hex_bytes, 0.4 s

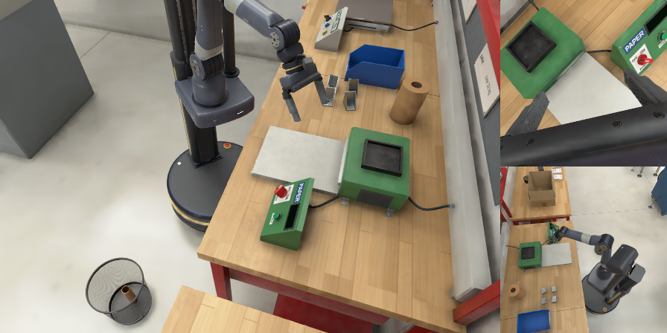R 185 662 771, 39 80 -45, -75 0 -66, 110. Camera 1831, 0 77 64, 100 -1 0

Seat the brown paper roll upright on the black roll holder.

8293437E494981F65D000
